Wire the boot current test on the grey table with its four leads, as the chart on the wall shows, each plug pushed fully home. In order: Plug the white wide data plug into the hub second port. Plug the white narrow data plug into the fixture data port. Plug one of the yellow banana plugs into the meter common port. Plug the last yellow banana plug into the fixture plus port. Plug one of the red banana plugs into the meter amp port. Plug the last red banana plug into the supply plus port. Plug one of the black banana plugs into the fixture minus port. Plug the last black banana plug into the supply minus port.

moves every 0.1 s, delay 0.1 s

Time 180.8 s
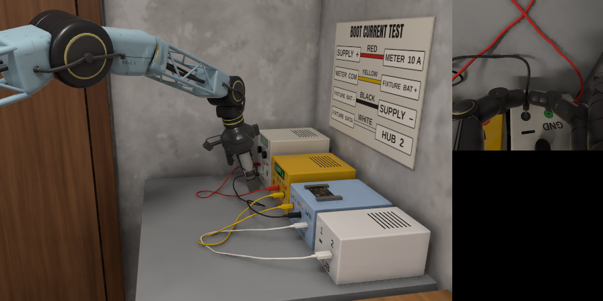C517 R516604526523595522478483596001t500485659i530606672m500509661r470595677e432509422

R504499501
R504500501
R504501500
R504500500
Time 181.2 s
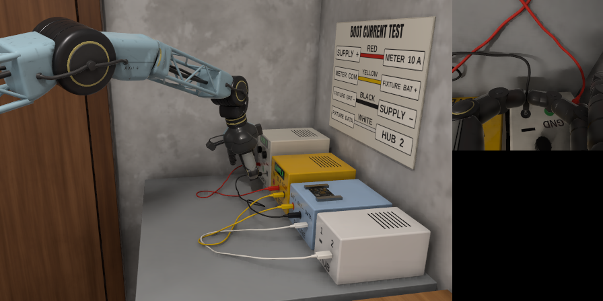C517 R518604526523595522478483596001t500485658i530606672m500509661r470595677e432511422

R504499500
hold
hold
R501500500
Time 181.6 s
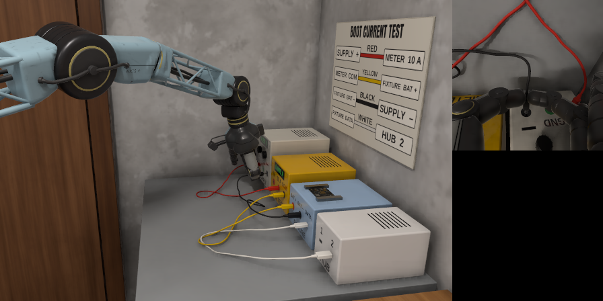C517 R519604526523595523477483596001t500485658i530606672m500509661r470595677e433513423

hold
hold
hold
Rt500512492m500484491r500500499
R502500500500498500500t500515489m500479486
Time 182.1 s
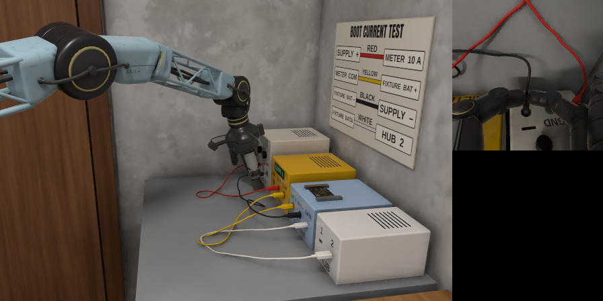C517 R519604527523595523477483596001t500485658i530606672m500509661r470595677e433513423

R504499500500496500500t500516489m500478486
R505499500500495500500m500477485
R505500500500495500500t500515490m500476483
R505500501500495500500r500500501
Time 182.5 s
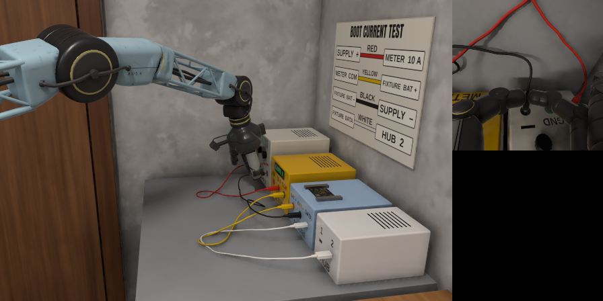C517 R520604527522595524472483594001t500486658i530606672m500510661r470595676e434515422

R506500501501496500500m500475482
R507499501
R507498501
R508499501
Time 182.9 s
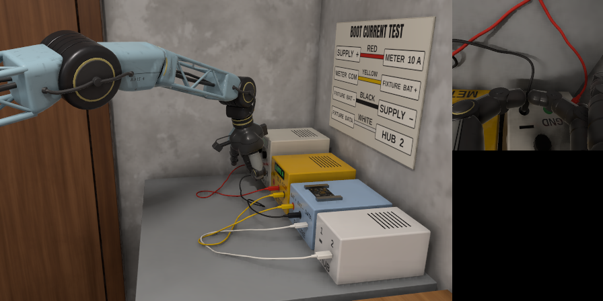C517 R521604527521595525468482593001t500486658i530606672m500510661r470595677e435518422

R508499501
hold
R506499500
hold
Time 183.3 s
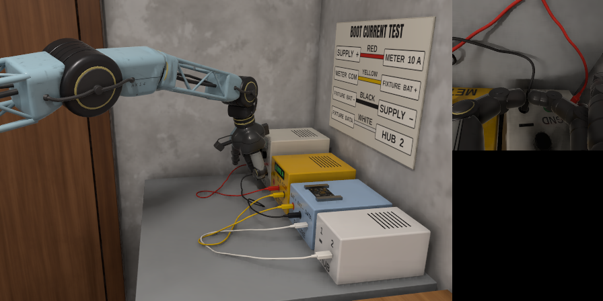C517 R522604527520595525468482593001t500486658i530606672m500510661r470595677e435520423

hold
hold
R507499500
hold
R508499500
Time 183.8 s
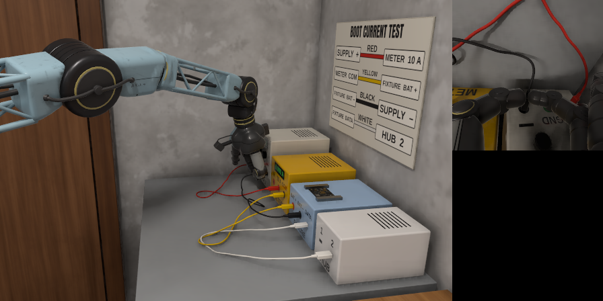C517 R522604527520595525468482593001t500486658i530606672m500510661r470595677e435521423

hold
hold
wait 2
R507499499t500513492i500505497m500478485r500503498
R506499499t500503497i500505496m500492492r500514492
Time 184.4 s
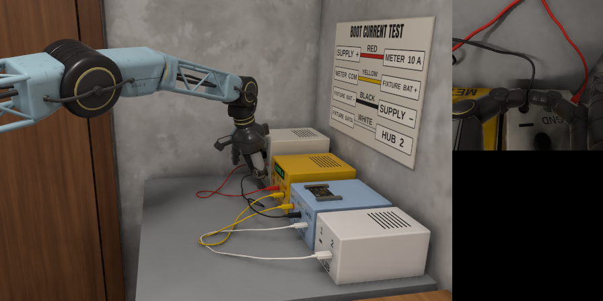C517 R522604527520595525468482593001t500485658i530606672m500510661r470595677e435520423

Rt500491500i500511492m500509497r500517491
R504497499t500486502m500515499r500521486
R497490497499499499500t500486502i500510492m500517501r500517488
R487481496498500499500t500492500i500507494m500513502r500512490
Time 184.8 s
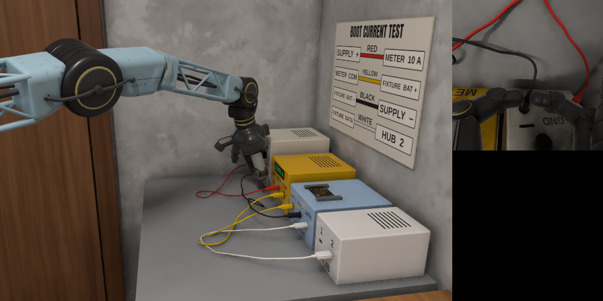C517 R523603527521594525468482593019t500477659i530617664m500519659r470615665e435517422

R474473494496500499500i500507494m500504500
R468464492493500498500r500502498
R467458489492500498500m500498500r500503497
R468457489492500498500r500503497
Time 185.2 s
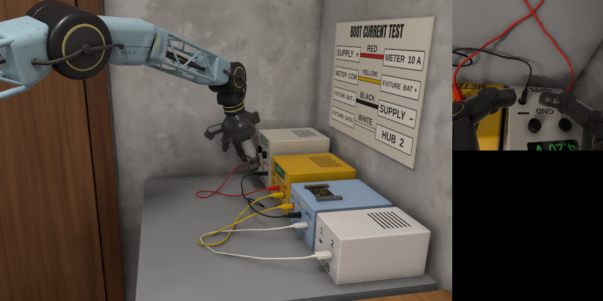C517 R512591524524595519467490594032t500472658i530624657m500527660r470621661e427496421

R471460492492500498500t500501500r500505496
R471464498493500499500
R478474503
R486482506
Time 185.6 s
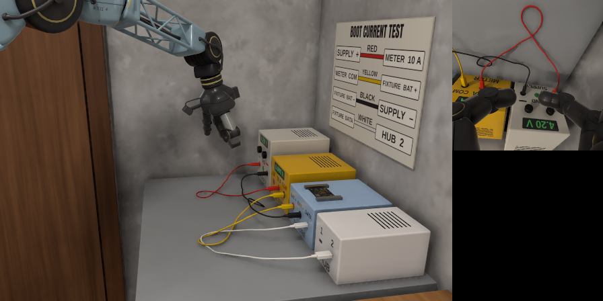C517 R500576522526596511467499594030t500472658i530625657m500525660r470622660e420484420

R493491504
hold
hold
hold
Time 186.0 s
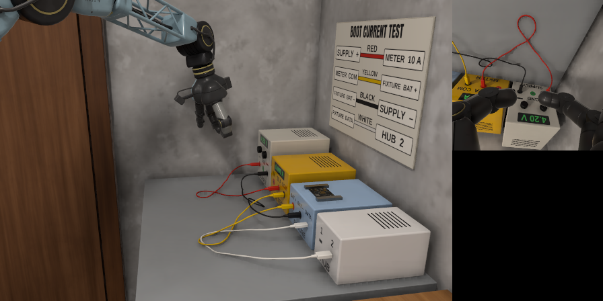C517 R496571523526596509467500594030t500472658i530625657m500525660r470623658e417482421

hold
hold
hold
hold
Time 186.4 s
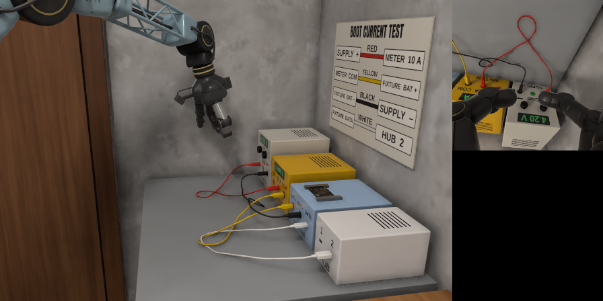C517 R496571523526596509467500594030t500472658i530625657m500525660r470623658e417483421

hold
hold
hold
hold
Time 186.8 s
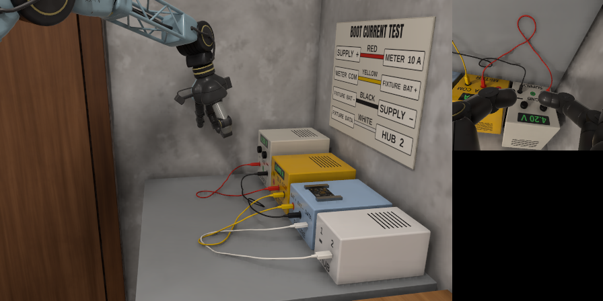C517 R496571523526596509467500594030t500472658i530625657m500525660r470623658e417483421

done
